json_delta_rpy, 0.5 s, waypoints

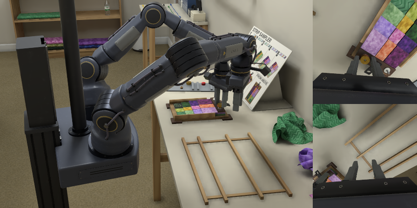R 510 -214 1016, 0 0 -100, -66 -75 0, 37. L 564 22 910, 0 0 -100, -30 95 0, 32. Base. Camera -131 -1337 1629, 26 86 -43, 95 -30 -1

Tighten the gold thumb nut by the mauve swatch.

{"right": {"position": {"x": -0.1, "y": 0.7, "z": 0.2}}, "left": {"position": {"x": 0.0, "y": -0.1, "z": 0.3}, "rotation": {"roll": 0.0, "pitch": 0.2, "yaw": 61.4}}, "base": {"forward": 0.7, "left": -0.5, "turn_left": 0.0}}
